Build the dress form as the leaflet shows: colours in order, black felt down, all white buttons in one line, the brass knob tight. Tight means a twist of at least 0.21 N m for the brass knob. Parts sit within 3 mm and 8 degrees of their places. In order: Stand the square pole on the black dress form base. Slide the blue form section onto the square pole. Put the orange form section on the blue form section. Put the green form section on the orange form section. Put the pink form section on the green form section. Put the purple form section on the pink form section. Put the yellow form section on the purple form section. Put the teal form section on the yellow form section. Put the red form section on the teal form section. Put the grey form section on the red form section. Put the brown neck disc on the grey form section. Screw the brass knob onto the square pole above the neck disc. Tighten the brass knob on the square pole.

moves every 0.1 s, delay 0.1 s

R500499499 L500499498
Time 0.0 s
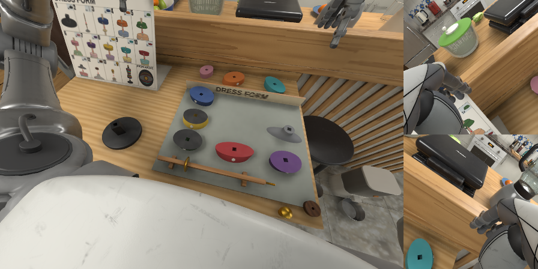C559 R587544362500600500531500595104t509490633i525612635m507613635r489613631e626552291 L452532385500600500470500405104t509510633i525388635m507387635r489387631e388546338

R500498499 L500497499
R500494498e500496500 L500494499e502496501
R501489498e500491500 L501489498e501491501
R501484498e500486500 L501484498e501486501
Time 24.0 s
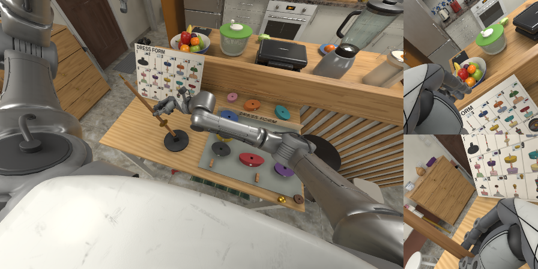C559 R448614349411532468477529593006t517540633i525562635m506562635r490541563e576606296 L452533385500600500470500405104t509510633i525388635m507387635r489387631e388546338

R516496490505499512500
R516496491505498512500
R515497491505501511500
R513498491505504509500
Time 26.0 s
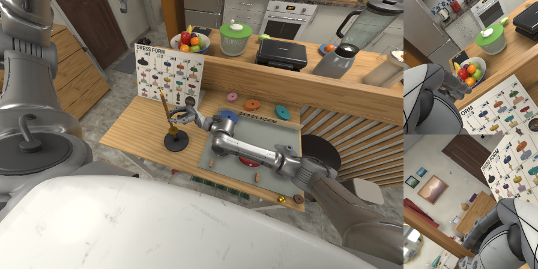C559 R465613340404498471471498596006t517539633i525562635m506562635r490541563e592616279 L452533385500600500470500405104t509510633i525388635m507387635r489387631e388546338

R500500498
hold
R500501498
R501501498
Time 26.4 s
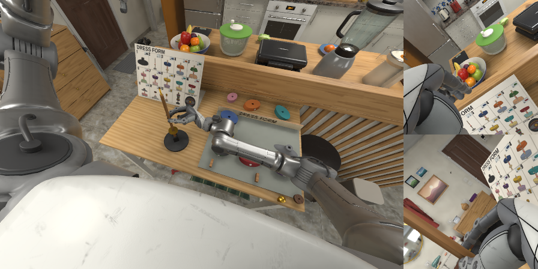C559 R465613340404498471471498596006t517539633i525562635m506562635r490541563e592616279 L452533385500600500470500405104t509510633i525388635m507387635r489387631e388546338

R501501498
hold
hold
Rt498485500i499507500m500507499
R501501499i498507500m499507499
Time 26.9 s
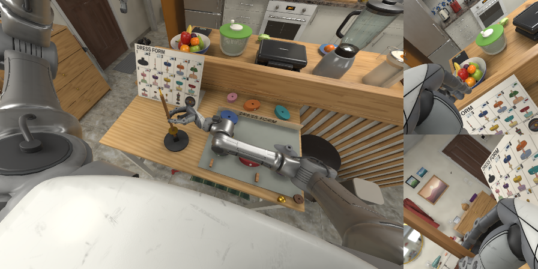C559 R465613340404498471471498596006t517539633i525562635m506562635r490541563e592616279 L452533385500600500470500405104t509510633i525388635m507387635r489387631e388546338

Rt497484500i498507500
Rt498486500i499507500m499508500
R500499498t499495501i501507500m500509501
Rt500499500i501508500m501510501
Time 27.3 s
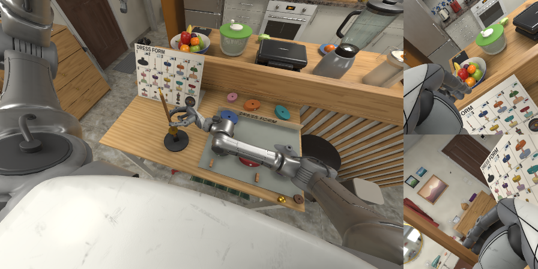C559 R465614340404498471471498596034t514521633i523571635m505571634r490541563e592616279 L452533385500600500470500405104t509510633i525388635m507387635r489387631e388546338

Rt500503500i501508500m501506501
Rt500502500
hold
hold
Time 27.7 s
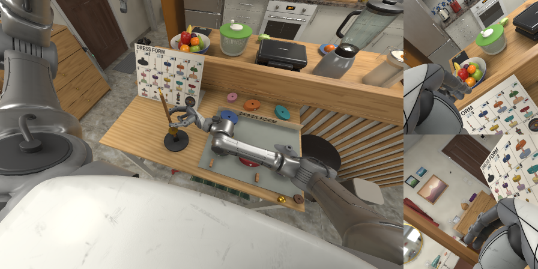C559 R465614340404498471471498596041t514522634i524580635m506579635r490541563e592616279 L452533385500600500470500405104t509510633i525388635m507387635r489387631e388546338

R513499502
R527499506
R540499508
R548499507
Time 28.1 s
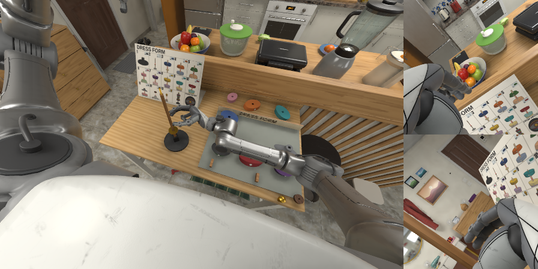C559 R473614342404498471471498596041t514523634i524580635m506579635r490541563e602609282 L452533385500600500470500405104t509510633i525388635m507387635r489387631e388546338

R552500498
R552500488
R551499481
R550498478
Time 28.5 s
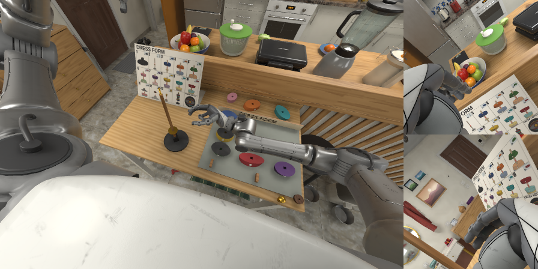C559 R494614340404499472472498596041t514523634i524580635m506579635r490541563e619595278 L452533385500600500470500405104t509510633i525388635m507387635r489387631e388546338

R551498478
R551499479
R552499479
R551500479
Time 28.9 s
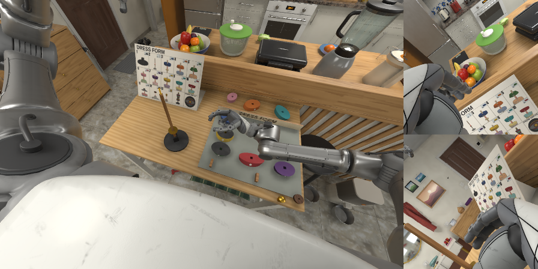C559 R516614332404499472472498596041t514523634i524580635m506579635r490541563e634581269 L452533385500600500470500405104t509510633i525388635m507387635r489387631e388546338

R551500480
R550499480
R550499479
R550499479
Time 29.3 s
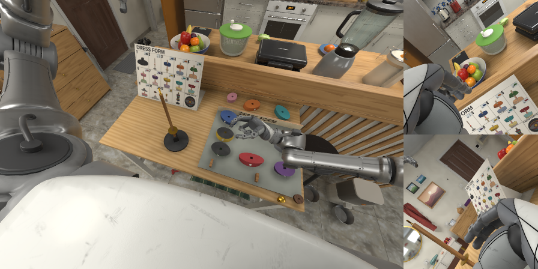C559 R538614324404499472472498596041t514523634i524580635m506579635r490541563e643569258 L452533385500600500470500405104t509510633i525388635m507387635r489387631e387546338

R551499480
R551500480
R550500480
R549499480
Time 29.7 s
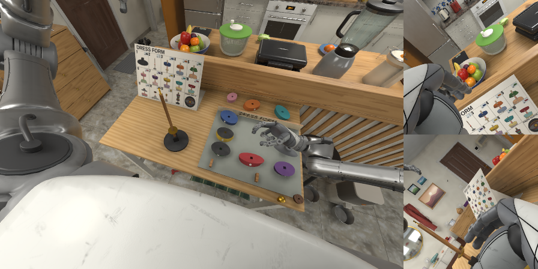C559 R560613316404499472472498596041t514523634i524580635m506579635r490541563e649559248 L452533385500600500470500405104t509510633i525388635m507387635r489387631e387546338

R549499480
R550499479
R551499480
R551500480e502491490
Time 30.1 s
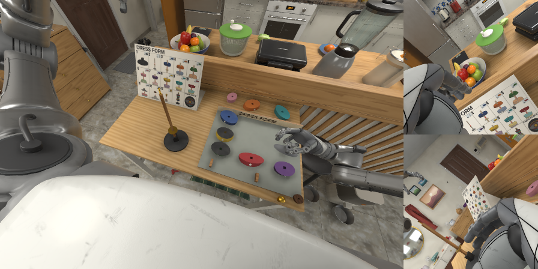C559 R582613307404499472472498596041t514523634i524580635m506579635r490541563e651554239 L452533385500600500470500405104t509510633i525388635m507387635r489387631e387546338

R550500479
R549500478
R541501481
R532501485
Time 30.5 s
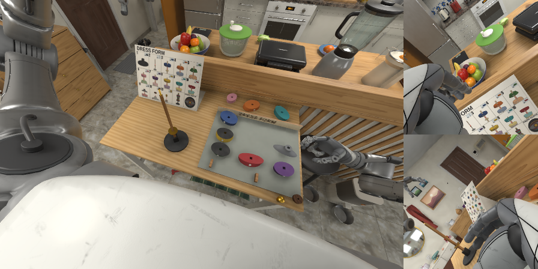C559 R603614299404499472472498596041t514523634i524580635m506579635r490541563e652552234 L452534385500600500470500405104t509510633i525388635m507387635r489387631e387547338

R522502489
R515501493
R508500496
R504500497
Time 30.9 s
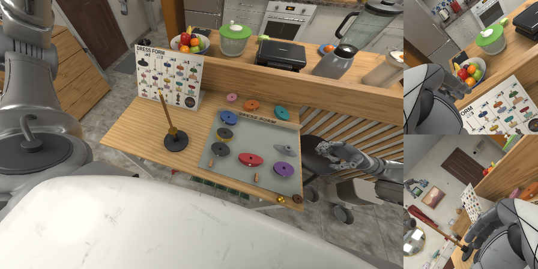C559 R613614295404498471472498596041t514523634i524580635m506579635r490541563e652553233 L452534385500600500470500405104t509510633i525388635m507387635r489387631e387547338

hold
R500499498
hold
R499499499
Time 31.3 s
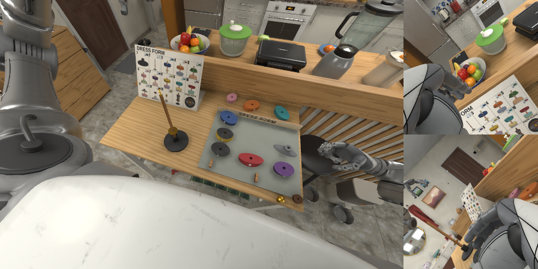C559 R614614294404498471471498596041t514523634i524580635m506579635r490541563e652553232 L452534385500600500470500405104t509510633i525388635m507387635r489387631e387547338

hold
hold
R498499500
R497499500
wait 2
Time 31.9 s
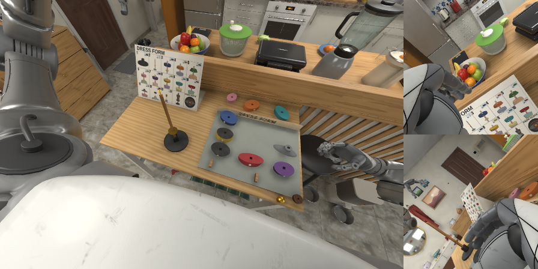C559 R613614295404498471471498596041t514523634i524580635m506579635r490541563e652553233 L452534385500600500470500405104t509510633i525388635m507387635r489387631e387547338

hold
B498497503
B494486514
B488472527
B484462537
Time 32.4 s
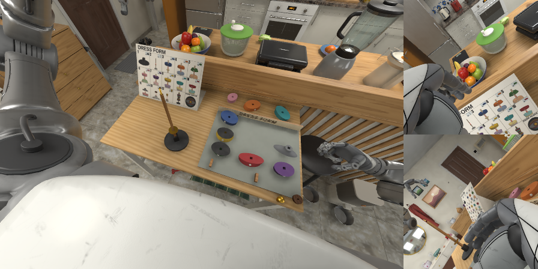C559 R613614294404499471471499596041t514523634i524580635m506579635r490541563e655553231 L452534385500600499470499405104t509510633i525388635m507387635r489387631e388547333

B482459539
B485465533
B491478521
hold
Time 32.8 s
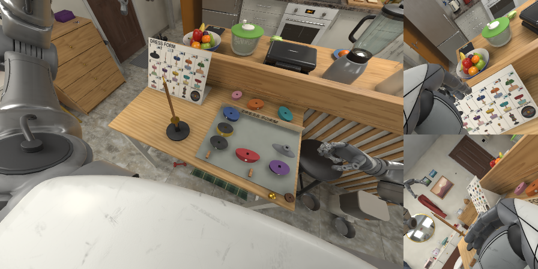C558 R613615295404498471471497596041t514523634i524580635m506579635r490541563e651553235 L452533386500600500470500405104t509510633i525388635m507387635r489387631e385547339

hold
hold
hold
hold
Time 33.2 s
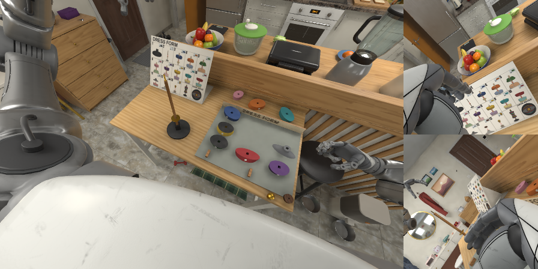C559 R613614294404498471471499596041t514523634i524580635m506579635r490541563e653553231 L452535386500600499470499405104t509510633i525388635m507387635r489387631e388547337

hold
hold
hold
hold
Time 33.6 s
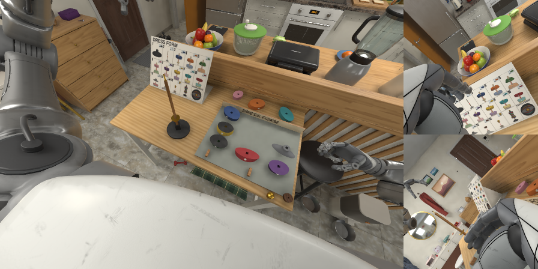C559 R613615295404498471471498596041t514523634i524580635m506579635r490541563e651553233 L452534385500600500470500405104t509510633i525388635m507387635r489387631e387547338

R498499500
R499499498 B502500503
B507502514
B515505531
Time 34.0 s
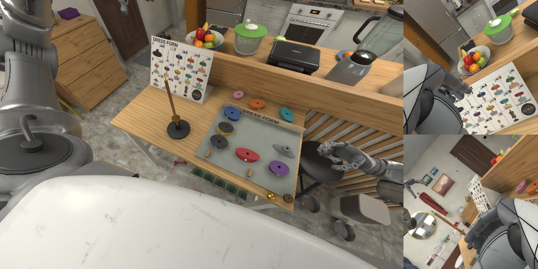C559 R613614295404498471471498596041t514523634i524580635m506579635r490541563e652553235 L452534385500600500470500405104t509510633i525388635m507387635r489387631e386547338

B523508547
B528510558
B531511564
B532511565
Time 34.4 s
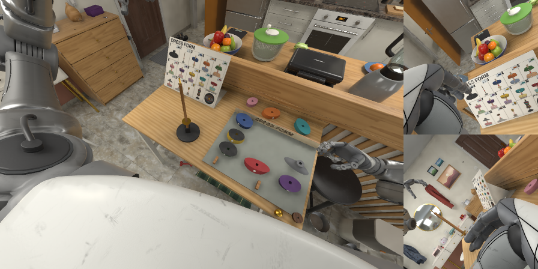C559 R613615295404498471471498596041t514523634i524580635m506579635r490541563e651553239 L452534386500600499470499405104t509510633i525388635m507387635r489387631e384547337

B530510562
B526509553
B520507541
B511504524
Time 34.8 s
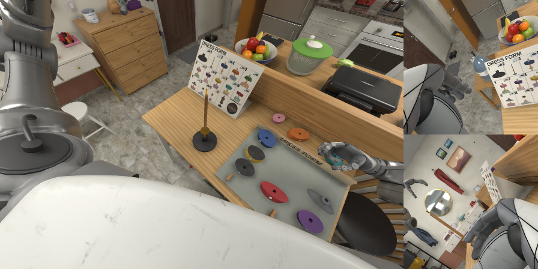C559 R613614294404498471471498596041t514523634i524580635m506579635r490541563e652553234 L452534385500600500470500405104t509510633i525388635m507387635r489387631e385547337

hold
hold
hold
hold
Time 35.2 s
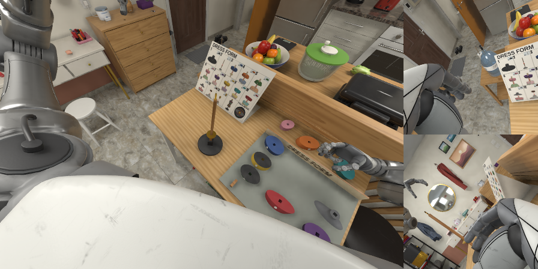C559 R613614294404498471471498596041t514523634i524580635m506579635r490541563e652553232 L452533385500600500470500405104t509510633i525388635m507387635r489387631e387547338

hold
hold
hold
hold
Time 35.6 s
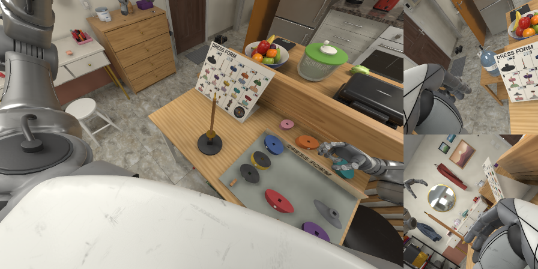C559 R613615295404498471471498596041t514523634i524580635m506579635r490541563e652553232 L452534385500600499470499405104t509510633i525388635m507387635r489387631e387547338

hold
hold
R498501503503498497500t499496500i501503500m500504500r500501506
R495502506506496495500t499493500i501506500m500507500
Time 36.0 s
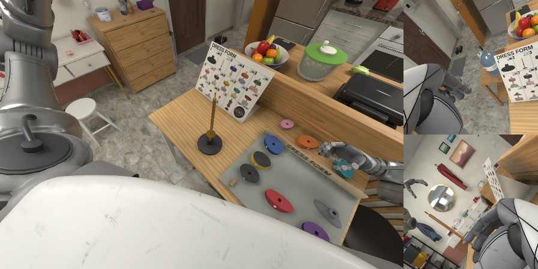C559 R613615295404499471471498596041t514523634i524580635m506579635r490541563e652553233 L452534385500600500470500405104t509510633i525388635m507387635r489387631e387547338

R493503509508494492500t498490500i501509500m500510500r500501505
R492504511511493490500t498489500i500511500m500511500r500502504
R492505512512492489500t498489500i500511500m500511500
R492505512512492489500t498489500i500511500m500511500
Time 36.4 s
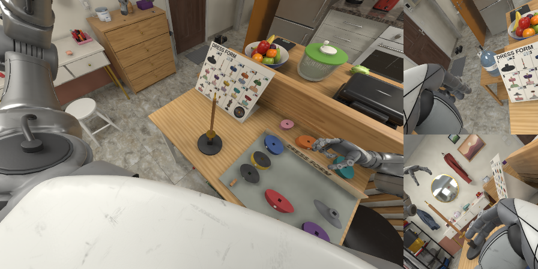C559 R611617299408515463461489592065t512511634i525592635m506591635r490543570e651554238 L452534385500600500470500405104t509510633i525388635m507387635r489387631e387547338

R492505512512492488500t498489500i500511500m500511500
R492505512512493488500t498489500i500511500m500511500
R492505512512493489500
R492505512511492489500
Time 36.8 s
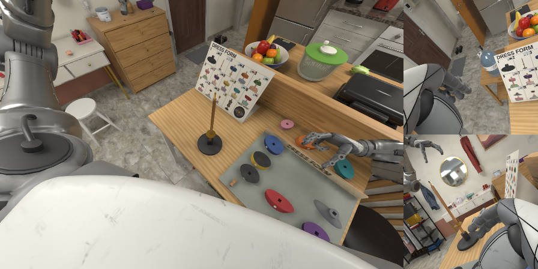C559 R608621304417537458449481584093t510497634i526606635m506606635r490543572e650553243 L452534385500600500470500405104t509510633i525388635m507387635r489387631e387547338

R492505512512492489500t500499500
R491505512512492489500
R490505511512493489500
R490504510512493488500
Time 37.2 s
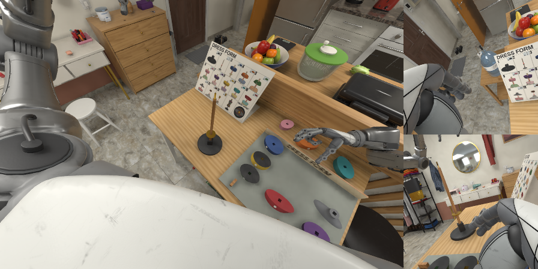C559 R605625309431557456435477573097t509495634i526608635m506607635r490543572e649552248 L452534385500600500470500405104t509510633i525388635m507387635r489387631e387547338

R491505510512492488500
R492505511512492489500
R492506511512492489500
R491506511512493489500e497494512
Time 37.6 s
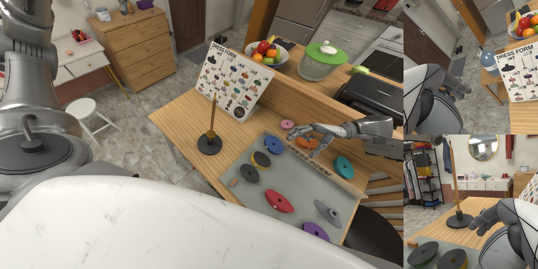C559 R602629314447575461424477560097t509495634i526608635m506607635r490543572e648550252 L452534385500600500470500405104t509510633i525388635m507387635r489387631e387547338

R491506510512493489500e497493511
R491505510512492489500
R491505509512492489500
R491506509512492489500
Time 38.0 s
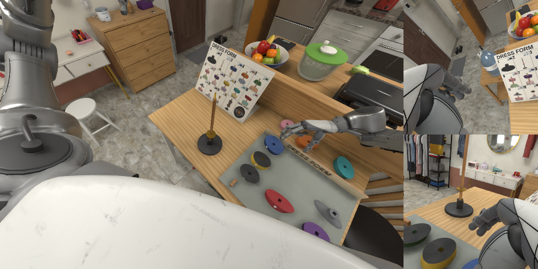C559 R599632320465589470414481547097t509495634i526608635m506608635r490543572e647547255 L452534385500600500470500405104t509510633i525388635m507387635r489387631e387547338

R491506510512493489500
R490506510512493489500
R490507509512492489500
R491506509512492489500
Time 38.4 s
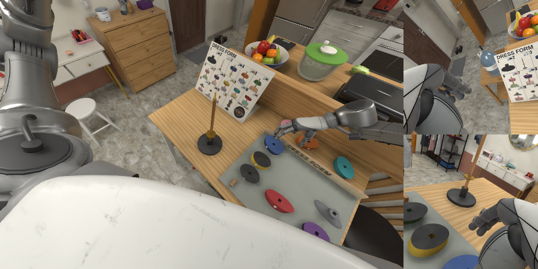C559 R596636325483597484407489534097t509495634i526608635m506608635r490543572e646545258 L452534385500600500470500405104t509510633i525388635m507387635r489387631e387547338

R492505507510494491500
R494504505508495493500
R496503503506496494500
R497502502504497496500
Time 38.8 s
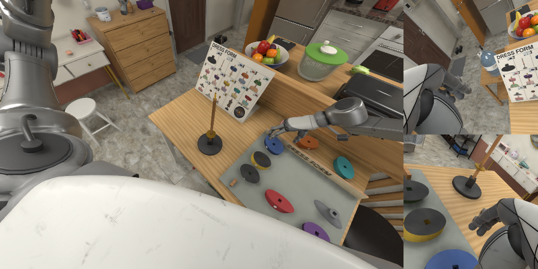C559 R594639329497600497403497524097t509495634i526608635m506608635r490543572e645543260 L452534385500600500470500405104t509510633i525388635m507387635r489387631e387547338

R498501501502499498500
R499500500501500499500
hold
hold
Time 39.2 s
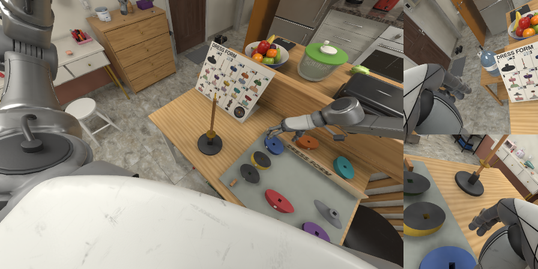C559 R593640329500600499403500522097t509495634i526608635m506608635r490543572e645543261 L452534385500600500470500405104t509510633i525388635m507387635r489387631e387547338

hold
R500500499
R501500499
hold
hold
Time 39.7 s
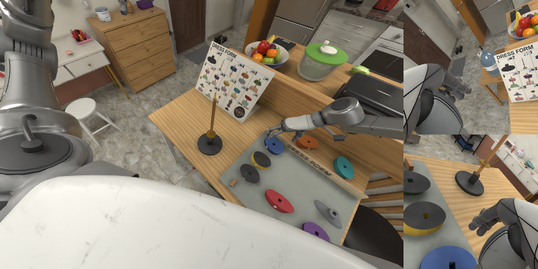C559 R593640330500600499403500523097t509495634i526608635m506608635r490543572e645543261 L452534385500600500470500405104t509510633i525388635m507387635r489387631e387547338

hold
R499509498
R498520498501499500500
R498527498
R499528498
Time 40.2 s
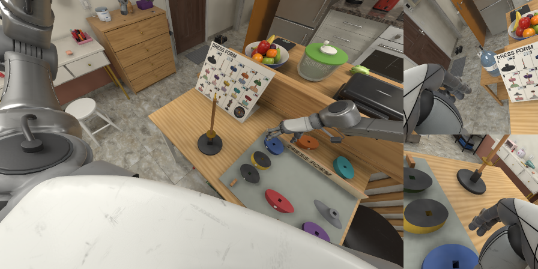C559 R593646329499600500402500522097t509495634i526608635m506608635r490543572e645548262 L452534385500600500470500405104t509510633i525388635m507387635r489387631e387547338

R500524498
R499518498
R499513499
R499509500
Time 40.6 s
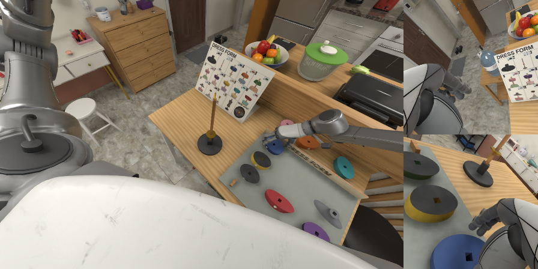C559 R593656329499600500402499522097t509495634i526608635m506608635r490543572e643555264 L452534385500600500470500405104t509510633i525388635m507387635r489387631e387547338

R500506499
R500503499
hold
hold
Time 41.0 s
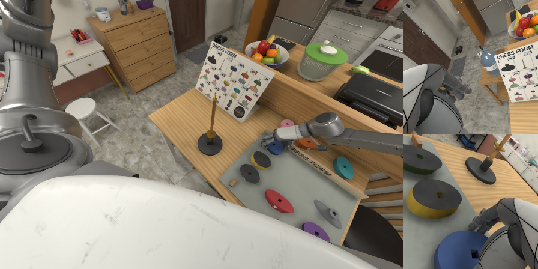C559 R593658329500600500402500522097t509495634i526608635m506608635r490543572e643556264 L452534385500600500470500405104t509510633i525388635m507387635r489387631e387547338

hold
Rt502511500i500493501m500486500
hold
Rt502511500i500493501
Rt502512499i500495500m500488500
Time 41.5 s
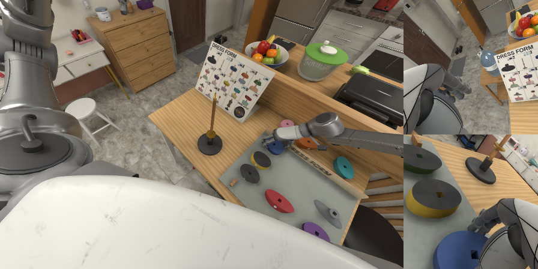C559 R593658329500600500402500522083t511501634i525601636m506600635r490543572e643556264 L452534385500600500470500405104t509510633i525388635m507387635r489387631e387547338

Rt503517499m500487499
Rt503520498i500496499
Rt504523498i499496499
Rt504525498i499496499m500485499
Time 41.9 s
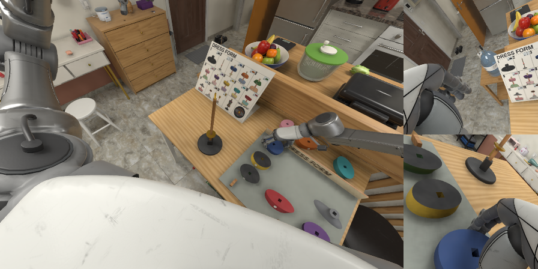C559 R593658329500600500402500522078t511506633i525598635m507602635r490543572e643556264 L452534385500600500470500405104t509510633i525388635m507387635r489387631e387547338

Rt504526498i499492499
hold
hold
Rt500501501i500497501m500487500
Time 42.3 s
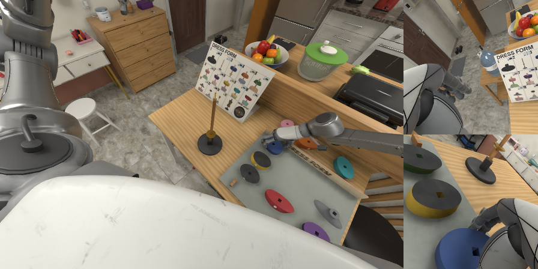C559 R593658329500600500402500522077t511507633i525598634m506603635r490543572e643556264 L452534385500600500470500405104t509510633i525388635m507387635r489387631e387547338

Rt500501500i500499500m500496500
Rt500501500i500501500m500501500
Rt501503500m500503500
Rt500502500i500502500m500502500
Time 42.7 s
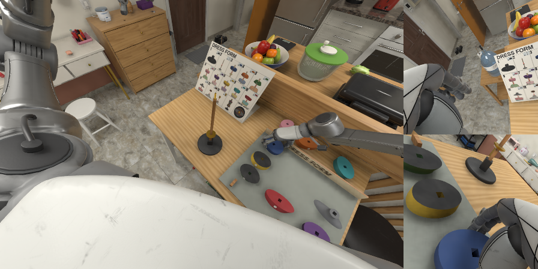C559 R593658329500600500402500522081t511504633i525598634m506604635r490543572e643556264 L452534385500600500470500405104t509510633i525388635m507387635r489387631e387547338

Rt500501500i500502500m500501500
Rt500498500i500503500m500503500
Rt499493500i500506500m500507500
R500495499t498489500i500507501m500507500
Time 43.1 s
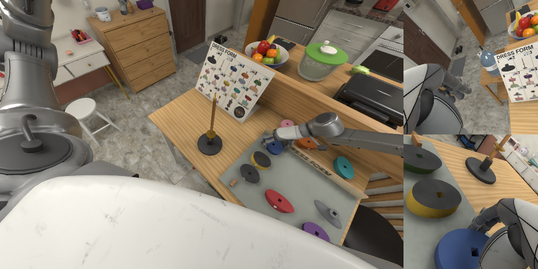C559 R593658329500600500402500522087t511502633i526602635m506608636r490543572e643556264 L452534385500600500470500405104t509510633i525388635m507387635r489387631e387547338

R500487500i500506501
R500478500t499496500
R500470500
R500469499t500501500
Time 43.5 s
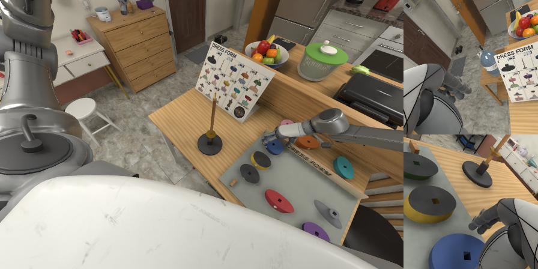C559 R593650330500600500402500522101t509493633i526608635m507612635r490543572e644550263 L452534385500600500470500405104t509510633i525388635m507387635r489387631e387547338

R501474499m500499500
R501481499
R501487499499500500500m500498500
R501491499m500497500
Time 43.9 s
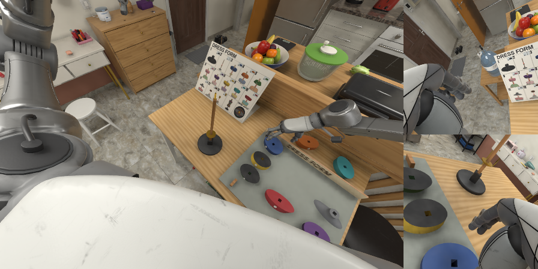C559 R593641330500600500402500522100t509494633i526608636m507611635r490543572e645544261 L452534385500600500470500405104t509510633i525388635m507387635r489387631e387547338

Rm500497500
R500497499
hold
R500499499
